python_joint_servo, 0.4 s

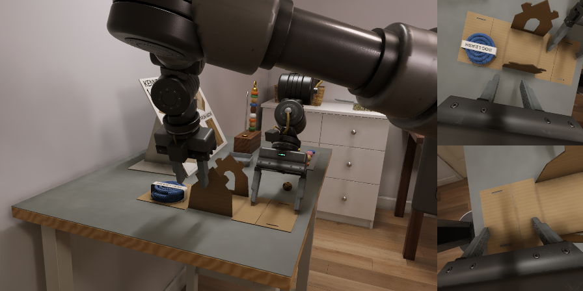R joints 99 12 -111 114 -38 1 -91, 406 49 17, -10 49 -86, 98 20 0, 90. L joints 109 41 -111 107 -56 16 81, 533 201 86, 7 -36 -93, -98 -20 0, 44. Torso joints 616. Camera 112 774 346, 51 -82 -25, -84 -54 4
right.servo_j([1.724, 0.206, -1.945, 1.986, -0.671, 0.013, -1.585])
right.gripper.move(0.090)
left.servo_j([1.903, 0.710, -1.937, 1.866, -0.981, 0.275, 1.418])
left.gripper.move(0.044)
torso.move(0.616)

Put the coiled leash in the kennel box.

right.servo_j([1.710, 0.197, -1.957, 1.972, -0.670, 0.007, -1.604])
left.servo_j([1.900, 0.566, -1.996, 1.622, -1.035, 0.351, 1.313])
left.gripper.move(0.092)
